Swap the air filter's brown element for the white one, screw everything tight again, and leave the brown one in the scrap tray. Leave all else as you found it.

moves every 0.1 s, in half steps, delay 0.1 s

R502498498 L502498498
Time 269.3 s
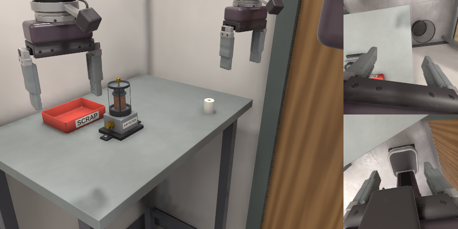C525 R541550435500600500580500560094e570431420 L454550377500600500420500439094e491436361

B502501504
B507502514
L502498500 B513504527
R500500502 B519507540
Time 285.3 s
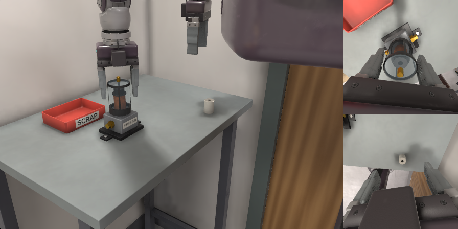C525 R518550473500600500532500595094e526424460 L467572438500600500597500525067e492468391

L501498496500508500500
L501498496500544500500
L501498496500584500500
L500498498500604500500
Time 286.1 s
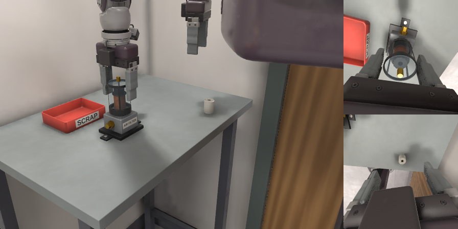C525 R518550473500600500532500595094e526424460 L467572438500600500579500439067e492469391

L501498496500606500500
L502496498500606498500
L500496498500608498500
Re500502500 L501498496500608500500e497496505
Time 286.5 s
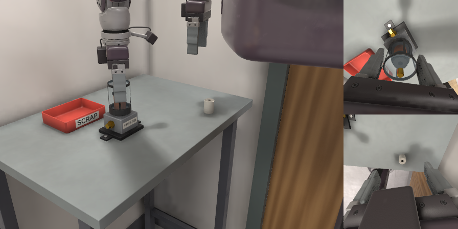C525 R518550473500600500532500595094e526424460 L467572437500600500512500401067e491469391

L501500496500608500500
L503500497500608500500
L503498497500606500500
L503496497500604498500
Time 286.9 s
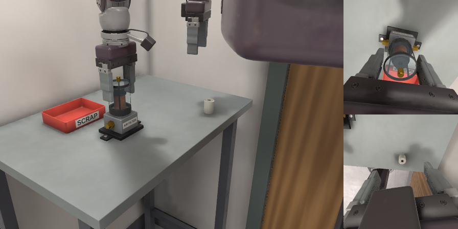C525 R518550473500600500532500595094e526424460 L466572437500600500436500423067e491468392

L500496498500606498500
L500498498500606500500
L501500496500600500500
L503498497500564500500
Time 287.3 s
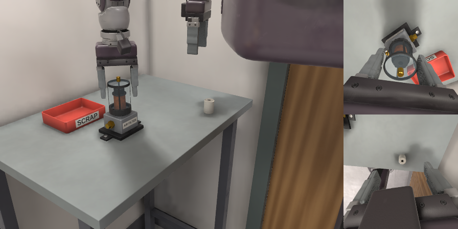C525 R518550473500600500532500595094e526424460 L466572437500600500400500490067e491468392

L502498498500524500500
hold
L501498496
L501498496502498500460
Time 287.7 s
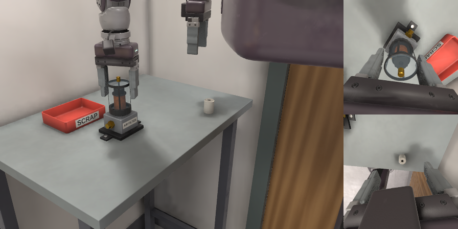C525 R518550473500600500532500595094e526424460 L467572438500600500402500520067e491468392

L501498496502498500460
L503498497500500500460
L503498497500500500490
L503498497500492500490
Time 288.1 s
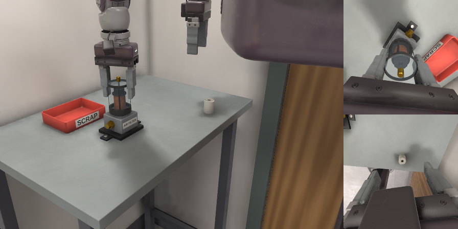C525 R518550473500600500532500595094e526424460 L466572437500600500402500519054e491468392

L503498497500456500490
L500498498500416500500
L500498498500398500500
L500498498500394500500
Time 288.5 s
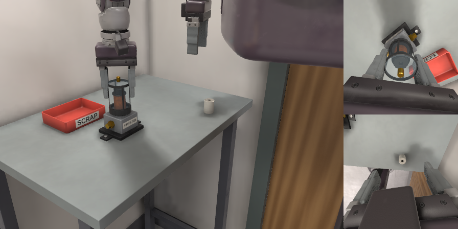C525 R518550473500600500532500595094e526424460 L466572437500600500402500478054e491468391

L501498496500392502500
L501498496500390502500
L501498496500392500500
L501498496500392500500
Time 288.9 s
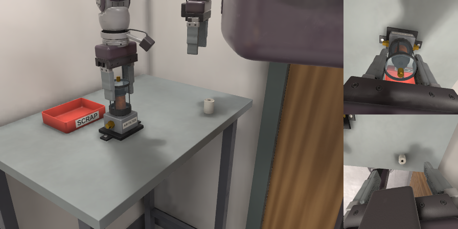C525 R518550473500600500532500595094e526424460 L467572437500600501448501415054e491468391

L501498496498392502500
L501498496498394500500
L501498496498392500500
L501498496498394500500
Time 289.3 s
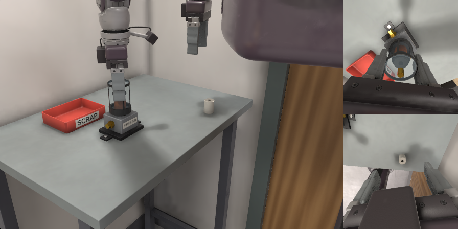C525 R518550473500600500532500595094e526424460 L467572438500600501525501403054e491468391

L501496494498394500500
L501494494498394500500
L501494494498394500500
L501492494498392500500
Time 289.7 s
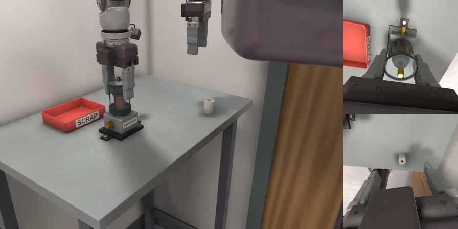C525 R518550473500600500532500595094e526424460 L466571438500600501587501450054e491467391

L501490494498392500500
L501490494498400500500
L503494495500438500500
hold
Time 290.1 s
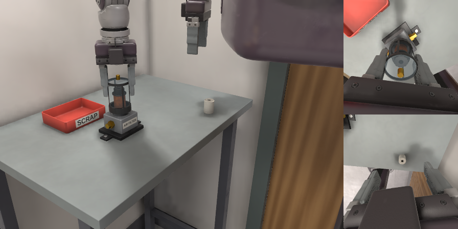C525 R518550473500600500532500595094e526424460 L466570437500600500599500515054e491467391

L501498496498496500500
hold
hold
L503472495
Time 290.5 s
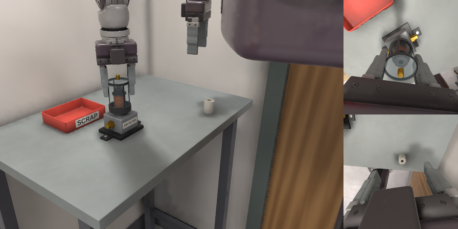C525 R518550473500600500532500595094e526424460 L466570437500600500597499526054e491467391

L503442495
L503418497
L503408497500508500500
L501416486500548500500
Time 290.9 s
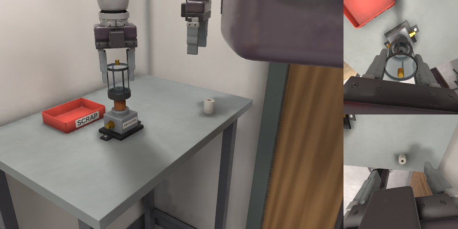C525 R518550473500600500532500595094e526424460 L467558437500600501597500525054e492458390

L503436468498588500500
L506466434498608500500
L507488403500614500500
L508506385500612500500
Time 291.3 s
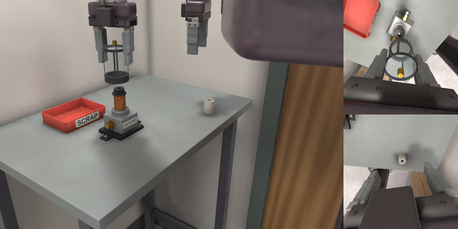C525 R518550473500600500532500595094e526424460 L467548427500600501593501463054e492443385

L509518381498612500500
L509548402498614500500
L507576432498610500500
L504592464498610500500
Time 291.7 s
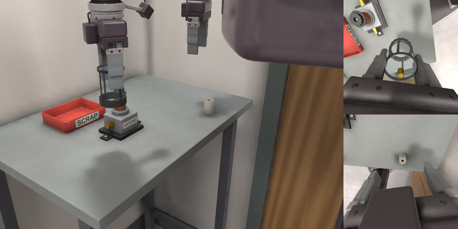C525 R518550473500600500532500595094e526424460 L468556406500600501535500406054e490437377

L501594488500612500500
L501584496502612500500
L503576497502612500500
L503560497502610500500
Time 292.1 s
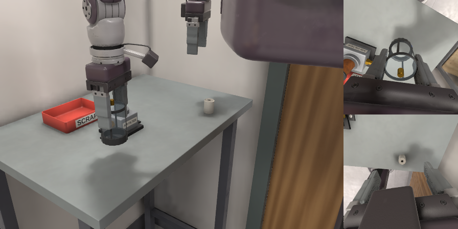C525 R518550473500600500532500595094e526424460 L468575403501600500454500411054e485452380

L501546496502604500500
L500532498502564500500
L500522498502524502500
L500510498
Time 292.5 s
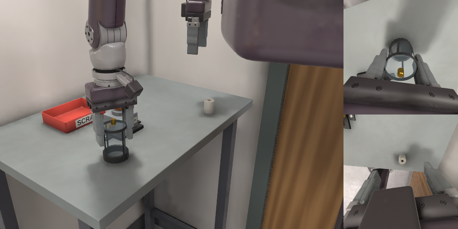C525 R518550473500600500532500595094e526424460 L468585403500600500413500452054e484462382

L502502498500500500500
hold
hold
L500498498
hold
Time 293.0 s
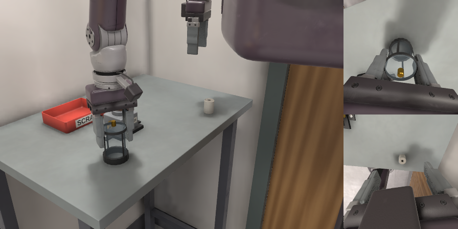C525 R518550473500600500532500595094e526424460 L468586403500600500412500452054e484464382

hold
hold
L502498498500500500516
hold
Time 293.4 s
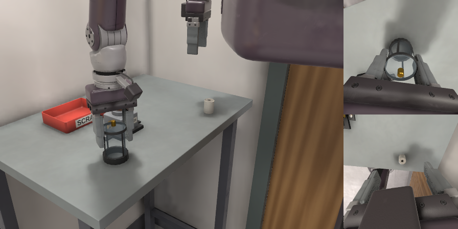C525 R518550473500600500532500595094e526424460 L468586403500600500412500452056e484464382

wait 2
L501498496
L501482496500508500500
L501462496500518500500
L502434498502550500500
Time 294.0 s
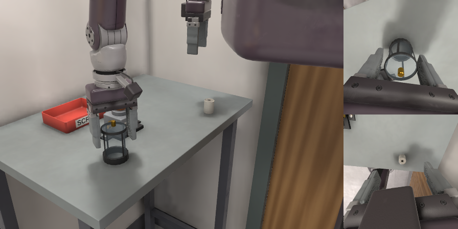C525 R518550473500600500532500595094e526424460 L468584403500600500411500454070e484462382

L502414498500584500500
L501406506500604500500
L499410516500610500500
L497432544498610500500
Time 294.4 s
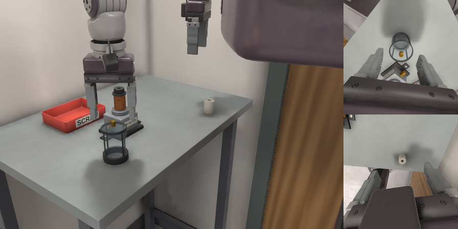C525 R518550473500600500532500595094e526424460 L468568404500600501400500506070e486448379

L497458573498610500500
L494482593498610500500
L495494601500610500500
L496500595500608498500
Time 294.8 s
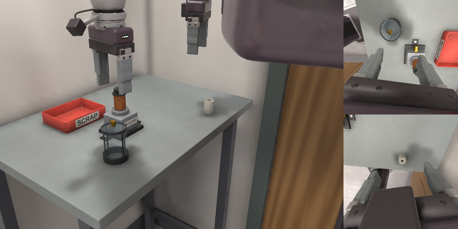C525 R518550473500600500532500595094e526424460 L467558417500600500435500576070e490445383

L497504581502606498500
L498520557502608500500
L499540533504608501500
L499546514504608499500
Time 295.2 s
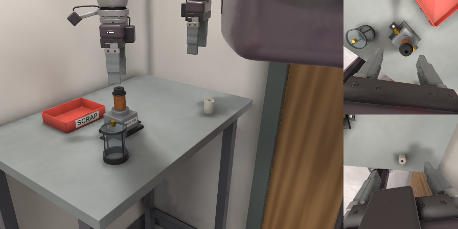C525 R518550473500600500532500595094e526424460 L467560435500600499511501599070e492457390

L499538504502606498500
L500524498502572500500
L503510497502530500500
hold
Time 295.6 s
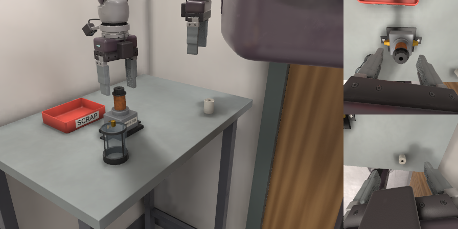C525 R518550473500600500532500595094e526424460 L466568437500600499572500569070e491465391

hold
L500498498500498500460
L500498498500500500460
L500498498502500500460
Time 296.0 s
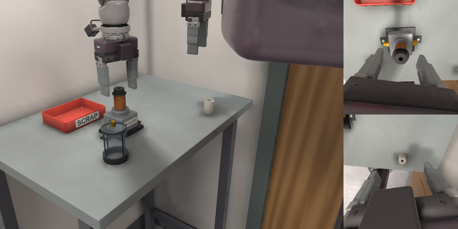C525 R518550473500600500532500595094e526424460 L467568437500600500574500567068e491466391

L501498496502500500463
hold
hold
L501498496500496500500
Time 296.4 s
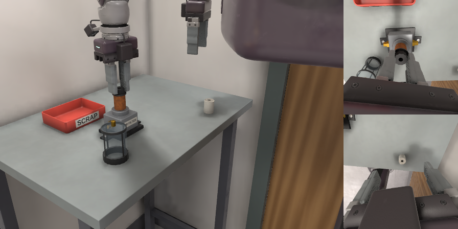C525 R518550473500600500532500595094e526424460 L466568437500600500574500567025e491465391

L501496496500460502500
L501496496500412502500
L501496496500386500500
L501496496500380500500
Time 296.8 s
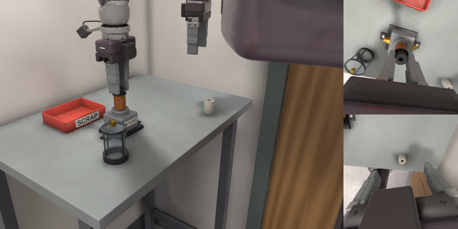C525 R518550473500600500532500595094e526424460 L466568437500600501540499592025e491465391

L501496496500380500500
L501496496500378500500
L501496496500378500500
L501496496500378500500
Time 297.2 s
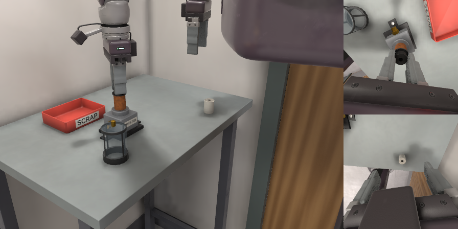C525 R518550473500600500532500595094e526424460 L466568438500600501454499589025e491465391

L501496496500380500500
L501496496500380500500
L501496496500382500500
L501496496500382500500
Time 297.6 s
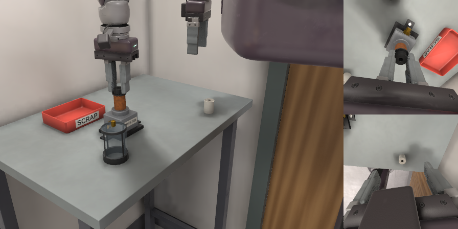C525 R518550473500600500532500595094e526424460 L466568438500600501402500519025e491465391

L501496496500380500500
L501496496500378500500
L501496496500380500500
L501496496500382500500
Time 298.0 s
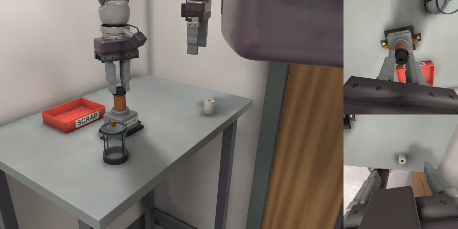C525 R518550473500600500532500595094e526424460 L466568438500600500423500436025e491465391

L501496496500380500500
L501496496500380500500
L501496496500380500500
L501496496500378500500
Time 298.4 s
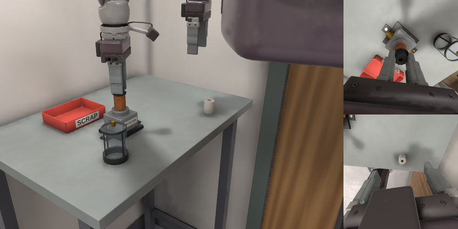C525 R518550473500600500532500595094e526424460 L466568438500600500502500400025e491465391

L501496496500380500500
L501496496500380500500
L501496496500380500500
L501496496500380500500
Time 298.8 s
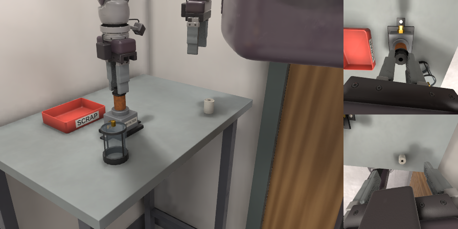C525 R518550473500600500532500595094e526424460 L466568437500600500571500430025e491465391

L501496496500378500500
L501496496500384500500
L501496496500418500500
L501496496500466500500
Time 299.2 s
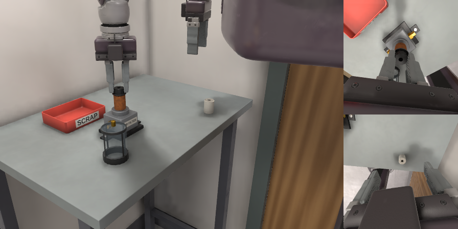C525 R518550473500600500532500595094e526424460 L466568437500600500598500518025e491465391

hold
hold
L501496496500500500512
hold
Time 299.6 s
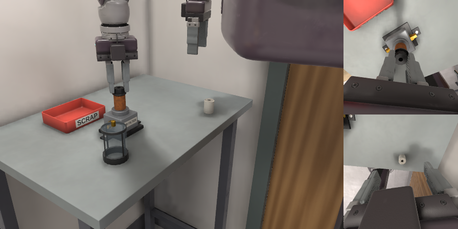C525 R518550473500600500532500595094e526424460 L466568437500600500597500526025e491465391

hold
hold
L502498498500518500500
L502498498500562500500
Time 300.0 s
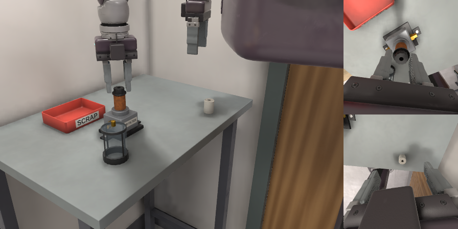C525 R518550473500600500532500595094e526424460 L466568437500600500597500525037e491465391

L502498498500598500500
L501498496500612500500
L501498496500612500500
L501498496500612500500
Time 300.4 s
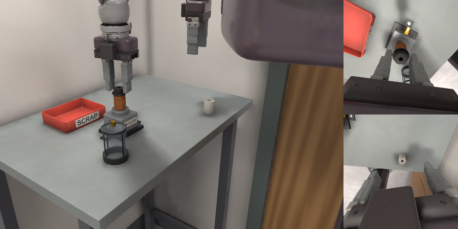C525 R518550473500600500532500595094e526424460 L466568437500600500590500456037e492465391

L502498498500612500500
L502498498500614500500
L501498496500614500500
L501498496500614498500
